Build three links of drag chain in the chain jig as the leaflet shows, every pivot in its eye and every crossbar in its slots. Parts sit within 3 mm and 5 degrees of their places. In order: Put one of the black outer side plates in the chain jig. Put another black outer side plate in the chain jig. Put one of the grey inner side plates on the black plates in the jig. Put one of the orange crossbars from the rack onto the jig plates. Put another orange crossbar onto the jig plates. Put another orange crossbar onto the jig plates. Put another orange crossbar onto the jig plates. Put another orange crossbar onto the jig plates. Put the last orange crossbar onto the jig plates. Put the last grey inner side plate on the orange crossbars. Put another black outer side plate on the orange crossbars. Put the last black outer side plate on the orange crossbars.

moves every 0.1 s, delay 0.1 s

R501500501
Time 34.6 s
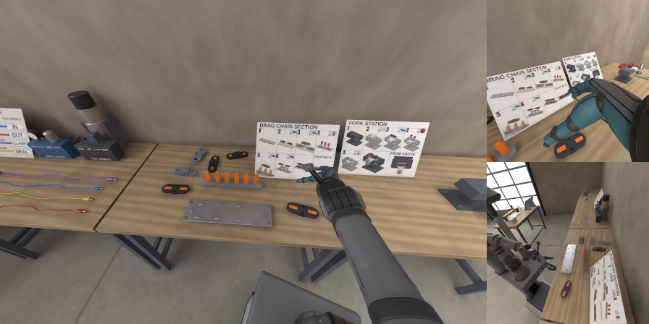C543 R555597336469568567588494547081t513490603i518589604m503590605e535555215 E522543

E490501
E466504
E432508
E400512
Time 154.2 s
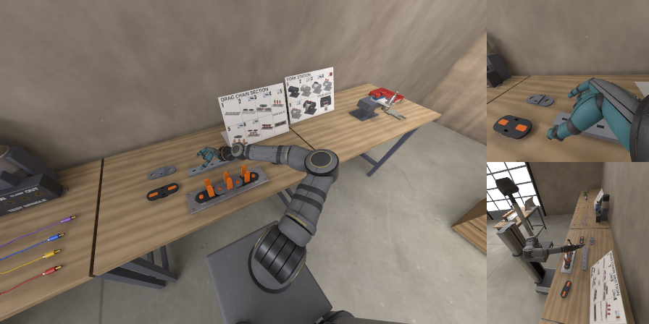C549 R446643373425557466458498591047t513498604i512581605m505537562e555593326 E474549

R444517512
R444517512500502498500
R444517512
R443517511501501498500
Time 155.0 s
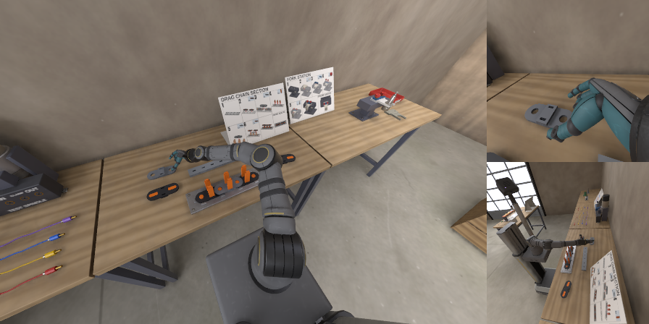C549 R407655381427561467459500591048t513498604i512581605m505537562e516600336 E474549

R483512500
hold
hold
hold
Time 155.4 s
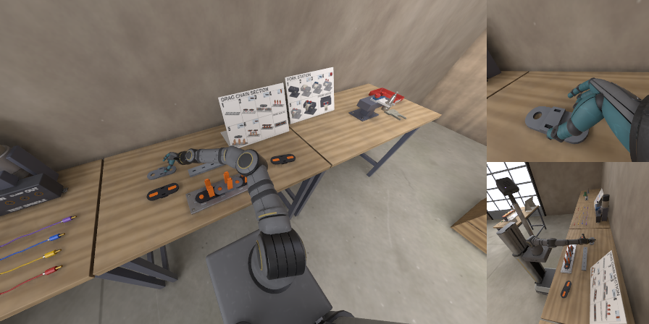C549 R398660382428561468460500592048t513498604i512581605m505537562e507604335 E474549

hold
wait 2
R490509495t500504501i500497501
R481518491501499500500t500509501i500492501m500500499
R481524491t500504501i500498501m500499500
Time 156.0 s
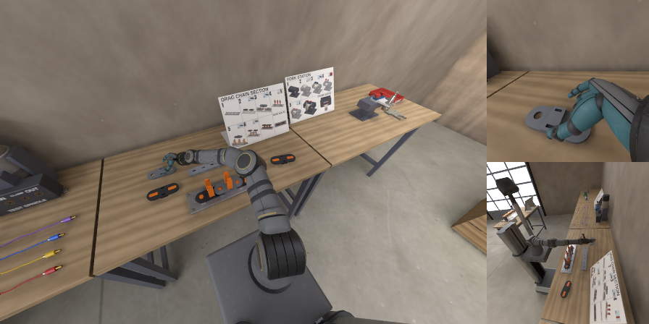C549 R396661381427561469460500592046t513500604i512579606m505537562e506604335 E474549

R490523495t500507500i500494500m500500499
R498515498t500497499i500502499m500500501
R501507500
Rt500496500
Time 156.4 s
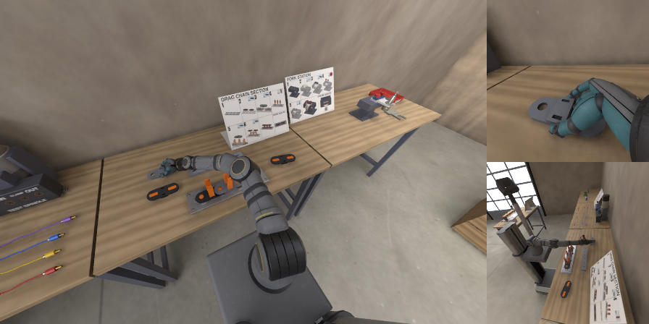C549 R393669379428562468460499591039t513504605i512575606m505536562e501611334 E474549

Rt500503500i500498500
Rt500507500i500491500
Rt500508500i500493500
Rt500504500m500500499
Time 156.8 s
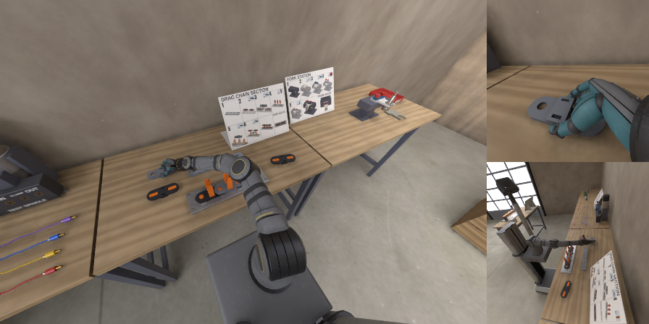C549 R393669379428562469460499592036t513506604i512572605m505537563e501611334 E474549

Rt501509500i501492500m500500497
Rt501515499i502486499
R500499500m500500497
R500493500t501516498i501484498m500500497
R500486500
R501477500m500500497
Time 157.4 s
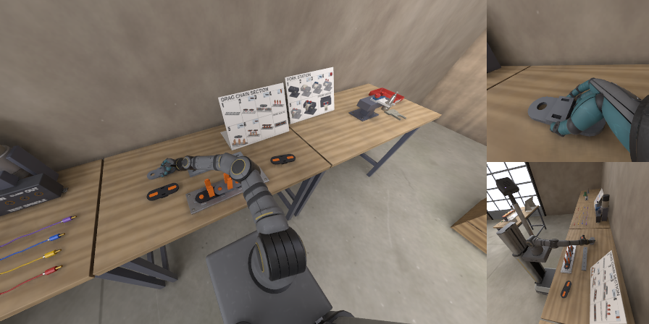C549 R393668379428562469460500592033t513508604i513571605m505537558e501611334 E474549

R501473500
R501479500
Rm500500498
R501496500
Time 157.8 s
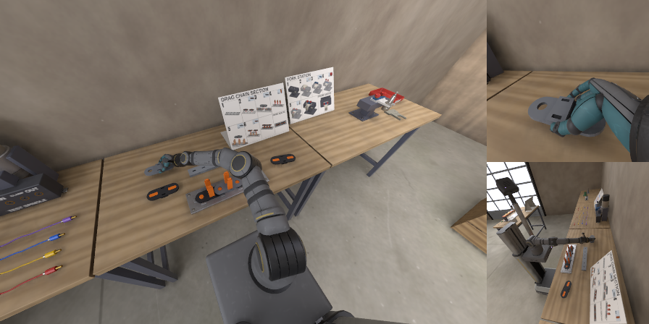C549 R393660379428562469460499592033t513508604i512571605m505537556e502604334 E474549

hold
Rm500501498
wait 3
R500499500
hold
hold
R520488495
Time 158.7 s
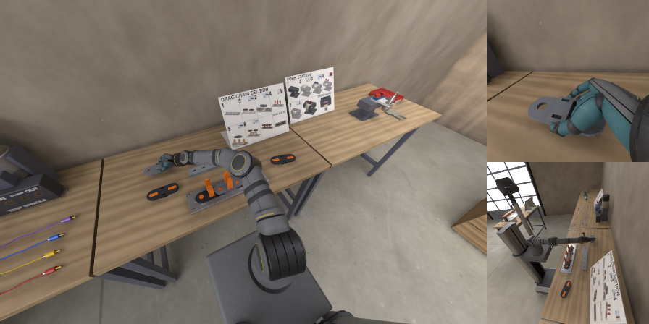C549 R393660379428562469460499592034t513508604i512571605m505538553e502604334 E474549

R540478490
R556470486499499500500
R560470484
R560472483
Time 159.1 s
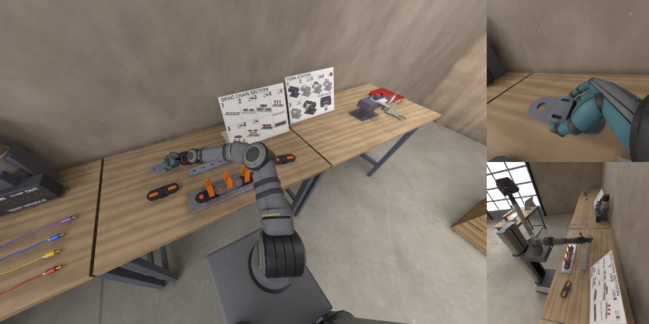C549 R403654377428561469460500592034t513508604i512571605m505538553e513595335 E474549

R561475483500498500500
R562478483
R563479483
R563481483499498500500
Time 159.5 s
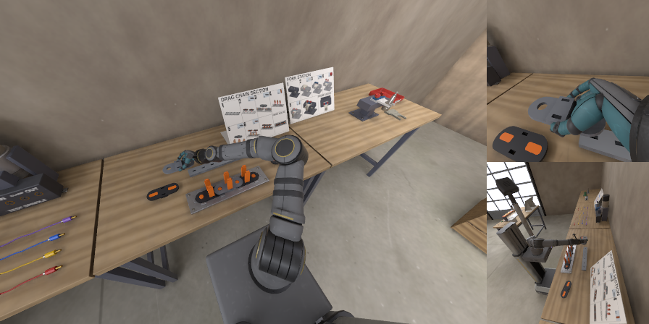C549 R427645370428561468459500591034t513508604i512571605m505538553e534585331 E474549

R564482483
R564483484499498501500
R564484483
R564487483499498501500
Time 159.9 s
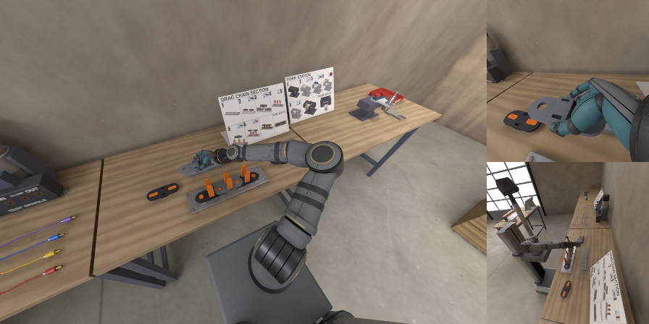C549 R449639365428561467458500591034t513508604i512571605m505538553e555582321 E474549

R564490483e552516453
R565494483500497500500
R563499484
R550508487
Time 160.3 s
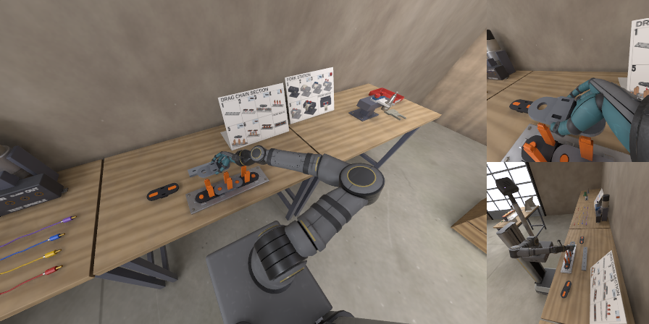C549 R469636359428560465457500590034t513508604i512571605m505538553e573587305 E474549

R533515492
R516514496499499500500
hold
hold
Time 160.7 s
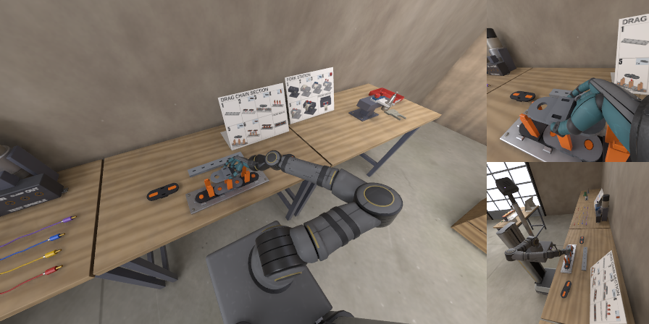C549 R482640356429560464456500590034t513508604i512571605m505538553e581593295 E474549

hold
hold
hold
hold
hold
hold
R500500501
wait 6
R499503501
R499506501
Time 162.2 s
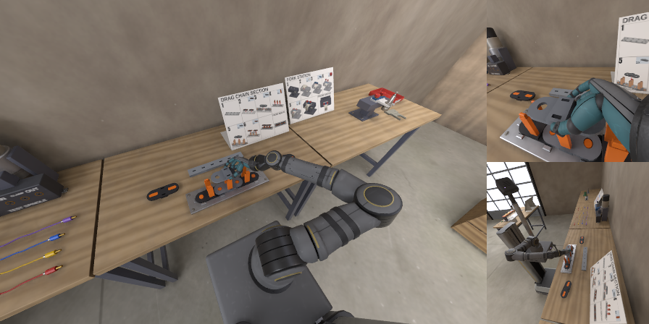C549 R483640356429560464455501589034t513508604i512571605m505538553e581594295 E474549

R499507501
R499506501
R500504501
R500503501
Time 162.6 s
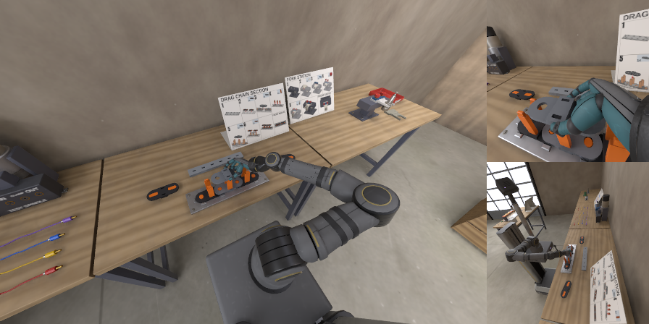C549 R482642356429560464455501589034t513508604i512571605m505538553e581595295 E474549

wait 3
R500500500
hold
hold
R500502500
R500504500
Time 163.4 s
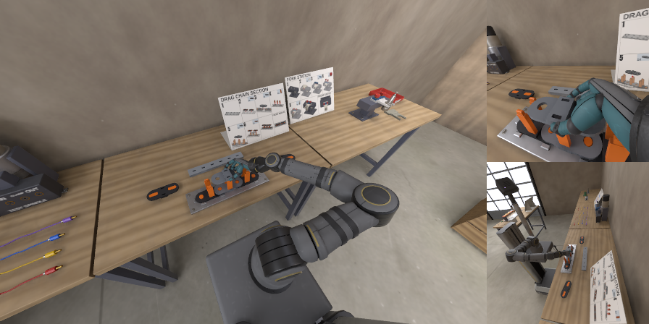C549 R483643356429560464455501589034t513508604i512571605m505538553e581595296 E474549

R500506500501500501500
R500506500
hold
hold
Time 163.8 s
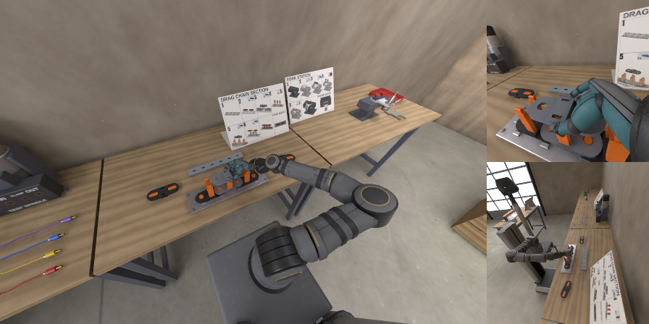C549 R483645356428560464455500589034t513508604i512571605m505538553e582597296 E474549

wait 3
Rt500508500i500492500
Rt499500500i500499500
Rt500499500i500501500
Rt500498500i500501500
Rt500498500i500502500
Rt500497500i500502500
Rt500493500i500508500m500499503
Rt500493500m500499506
Ri500505500m500498506
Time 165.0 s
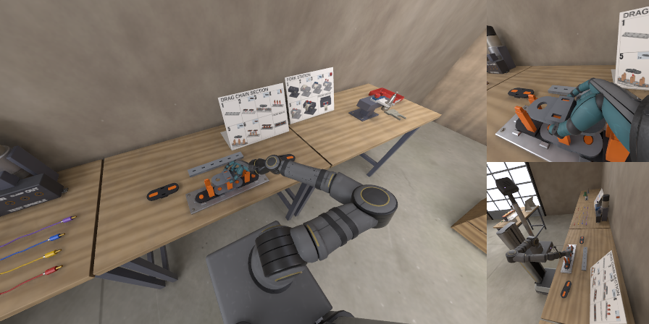C549 R483645356428560465455499589041t513503604i513576605m505537554e582597296 E474549

Rm500500505
R500495501m500500504
R499485501
R492477500500500499500
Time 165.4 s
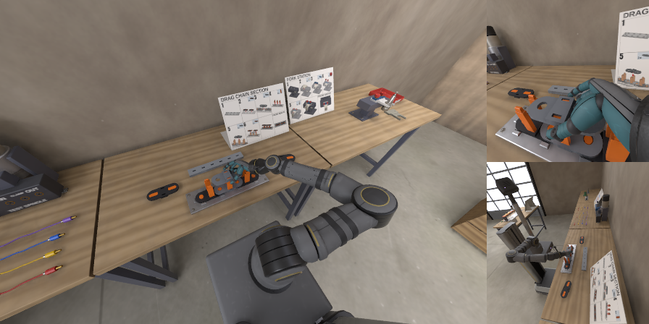C549 R483645356428560465455499589048t513497604i513581605m505536560e582597296 E474549

R478474499501500498500
R462479499502500497500
R449488499502500496500
R441498498502500496500
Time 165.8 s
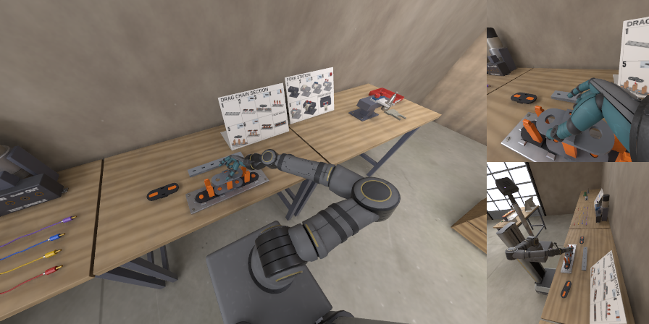C549 R477637356430562465455500590048t513497604i513581605m505536562e578589298 E474549

R438506497502500495500
R438512497503501495500
R438514498503501495500
R439516498503501495500
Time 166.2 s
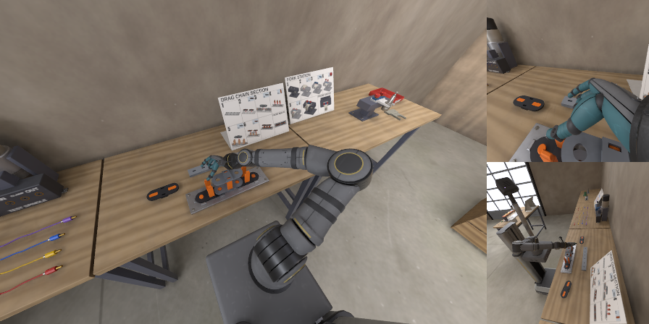C549 R456638355434567466455500589048t513497604i513581605m505536562e562577311 E474549

R440517498503501495500
R441520498503501495500
R442522498503500496500
R443526499503500496500
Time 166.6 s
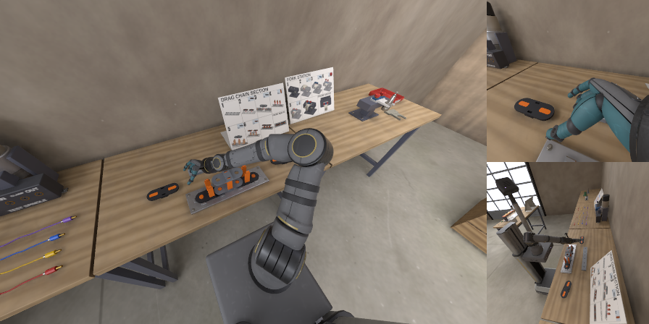C549 R435645354438571468455500589048t513497604i513581605m505536562e537569320 E474549

R445530499503501495500
R452530498
R463528497502501497500
R478522497
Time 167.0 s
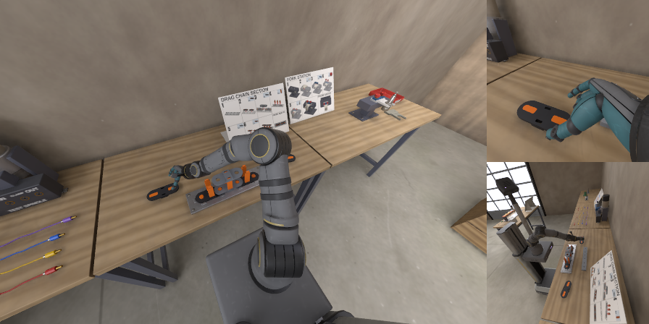C549 R416654353441575470455500589048t513497604i513581605m505536562e514571323 E474549

R490513498
hold
R500501500
hold
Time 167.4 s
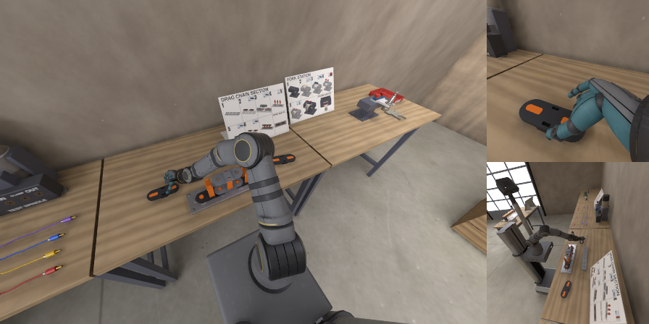C549 R410660352442576471456500590048t513497604i513581605m505536562e506574323 E474549

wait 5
R501499500
hold
hold
R492509495t499503500i500498500
R483518491500500499500t500508501i501493501m500500499
R484524491t499503500i500498500m500500501
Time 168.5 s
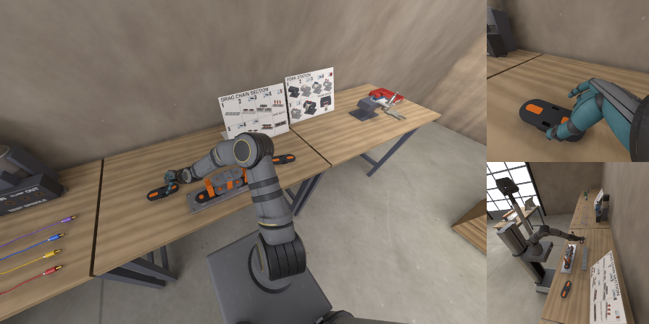C549 R409661352442576472456500590048t513498604i513580605m505536562e505574323 E474549

R491523496t500508501i500493501m500500499
R498515499t500499500i500501500m500500501
hold
hold
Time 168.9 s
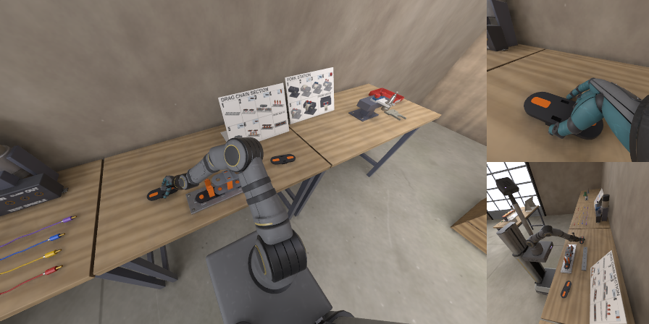C549 R405668349443577471456500590038t513504605i513574606m505536562e499579324 E474549

R501500500t500500499i500500499
Rt500507500i500493500
Rt500510500i500490500
Rt500503500i500497500
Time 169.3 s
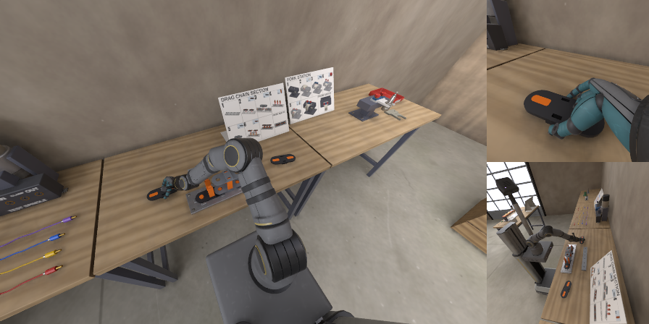C549 R405669349443577472456500590037t513505605i513573606m505536562e499579324 E474549

Rt500506500i500494500m500500498
Rt500512499i501488499m500500497
R500499501t500514499i501486499
R500494501t500516499i501485499m500500497
R501487500t500516498i501484498m500500497
R501479500
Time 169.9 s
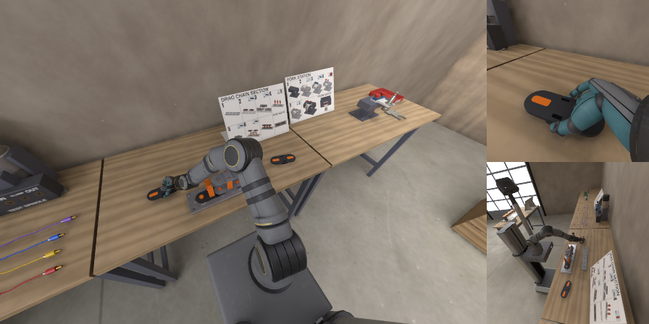C549 R405668349443577472456500590033t513507605i513571605m505536559e499579324 E474549

R501473500t501516498m500500497
R500463501
R500454500
R501446500m500500498
